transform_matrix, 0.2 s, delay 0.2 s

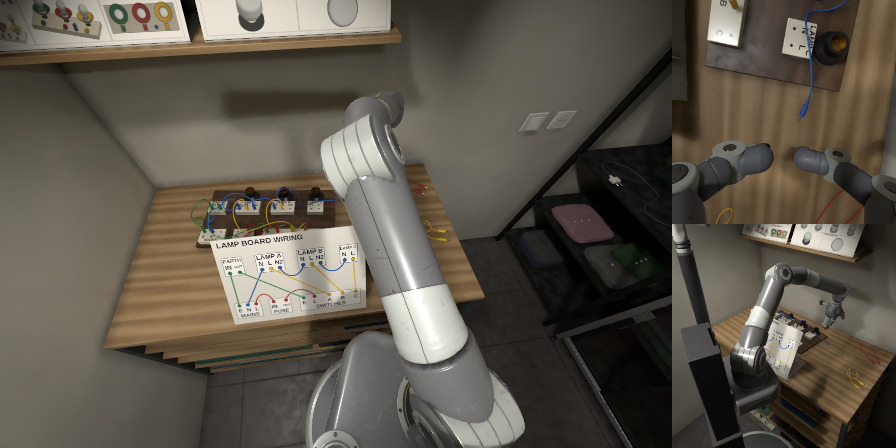R 665 282 198, -2 19 -98, 92 40 6, 18, tips 0 -22 158, 30 125 157, 0 19 160, -30 124 157. Base. Head 16 55. Camera 9 176 875, 55 16 -82, 27 -96 0
matrix: -0.402 0.915 -0.023 0.665 0.897 0.399 0.192 0.282 0.184 0.057 -0.981 0.198; gripper: 0.018; thumb: 0.000 -0.022 0.158; index: 0.030 0.125 0.157; middle: 0.000 0.019 0.160; ring: -0.030 0.124 0.157
base: 0.000 0.000 0.000
head: 0.276 0.961

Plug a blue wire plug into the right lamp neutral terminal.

matrix: -0.404 0.915 -0.006 0.670 0.905 0.401 0.144 0.267 0.134 0.053 -0.990 0.194; thumb: 0.000 -0.022 0.159; index: 0.030 0.124 0.157
head: 0.274 0.961
